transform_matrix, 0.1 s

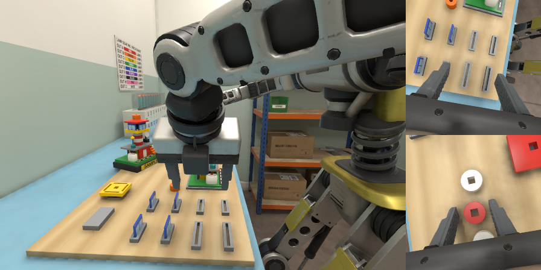R 423 -241 31, -2 50 -87, 100 3 0, 48. L 379 230 123, 1 -50 -87, -100 -3 0, 72. Base. Camera 349 543 274, 8 -97 -22, -100 -8 0
right matrix: -0.026 1.000 -0.018 0.423 0.866 0.031 0.499 -0.241 0.499 -0.003 -0.867 0.031; gripper: 0.048
left matrix: 0.026 -1.000 0.012 0.379 -0.867 -0.028 -0.498 0.230 0.498 0.003 -0.867 0.123; gripper: 0.072
base: 0.000 0.000 0.000

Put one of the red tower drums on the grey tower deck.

right matrix: -0.018 1.000 -0.014 0.423 0.866 0.022 0.499 -0.241 0.499 -0.003 -0.867 0.031; gripper: 0.008
left matrix: 0.026 -1.000 0.013 0.379 -0.867 -0.029 -0.497 0.230 0.497 0.001 -0.868 0.123
